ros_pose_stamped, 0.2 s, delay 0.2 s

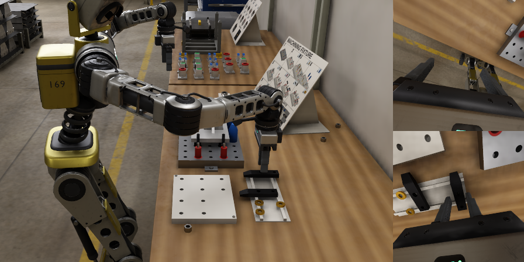R 509 -326 49, 0 0 -100, 19 98 0, 34. L 322 321 181, 0 0 -100, 0 -100 0, 110. Base. Camera 58 -1453 690, 20 89 -41, 98 -21 2
right_pose: {position: {x: 0.5088, y: -0.3257, z: 0.0487}, orientation: {x: -0.094, y: -0.996, z: 0.000, w: 0.002}}
right_gripper: {position: 0.0344}
left_pose: {position: {x: 0.3222, y: 0.3214, z: 0.1815}, orientation: {x: -1.000, y: 0.000, z: 0.000, w: 0.000}}
left_gripper: {position: 0.1100}
base: {forward: 0.0000, left: 0.0000, turn_left: 0.000}

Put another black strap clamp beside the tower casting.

right_pose: {position: {x: 0.5089, y: -0.3256, z: 0.0356}, orientation: {x: -0.095, y: -0.996, z: 0.000, w: 0.002}}
left_pose: {position: {x: 0.3222, y: 0.3214, z: 0.1815}, orientation: {x: -1.000, y: 0.000, z: 0.000, w: 0.001}}
base: {forward: 0.0001, left: 0.0000, turn_left: 0.000}
